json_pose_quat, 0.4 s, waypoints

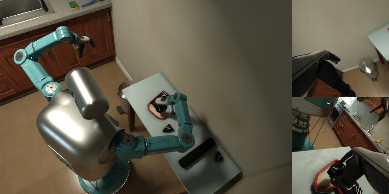R 483 -199 889, -1 -1 -100, -15 99 -1, 32, tips 15 14 124, 16 78 125, 6 45 63. L 431 368 1130, 0 0 -100, -100 0 0, 96, tips 15 12 123, 21 -106 124, 4 -106 125. Base. Camera -112 -418 2055, 45 25 -86, 58 -82 6
{"right": {"position": [0.483, -0.199, 0.889], "rotation": [0.004, 0.073, -0.997, 0.006], "gripper": 0.032, "thumb": [0.015, 0.014, 0.124], "index": [0.016, 0.078, 0.125], "middle": [0.006, 0.045, 0.063]}, "left": {"position": [0.431, 0.368, 1.130], "rotation": [0.000, -0.707, 0.707, 0.000], "gripper": 0.096, "thumb": [0.015, 0.012, 0.123], "index": [0.021, -0.106, 0.124], "middle": [0.004, -0.106, 0.125]}, "base": [0.000, 0.000, 0.000]}

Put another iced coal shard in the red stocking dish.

{"right": {"position": [0.494, -0.138, 0.869], "rotation": [0.001, -0.077, -0.997, 0.000], "gripper": 0.017, "thumb": [0.016, 0.027, 0.122], "index": [0.017, 0.065, 0.123]}}
